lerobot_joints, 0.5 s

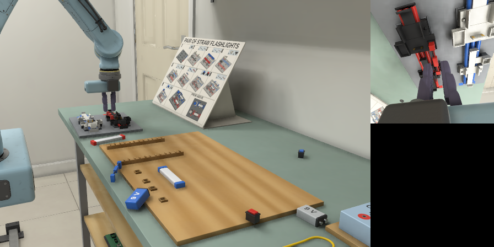R joints -57 42 -31 112 25 42 84, 450 273 62, 0 0 -100, -100 4 0, 13. Torso joints 526. Base. Camera 154 -877 333, 42 87 -27, 90 -44 0
{"j1.pos": -57.4, "j2.pos": 42.0, "j3.pos": -31.2, "j4.pos": 111.8, "j5.pos": 25.5, "j6.pos": 42.1, "j7.pos": 83.6, "grip.pos": 18, "t1.pos": 526.3, "forward.pos": 0.0, "left.pos": 0.0, "turn_left.pos": 0.0}

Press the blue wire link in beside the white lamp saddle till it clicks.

{"j1.pos": -48.0, "j2.pos": 33.3, "j3.pos": -30.1, "j4.pos": 126.3, "j5.pos": 31.0, "j6.pos": 33.7, "j7.pos": 75.2, "grip.pos": 18, "t1.pos": 526.3, "forward.pos": 0.0, "left.pos": 0.0, "turn_left.pos": 0.0}
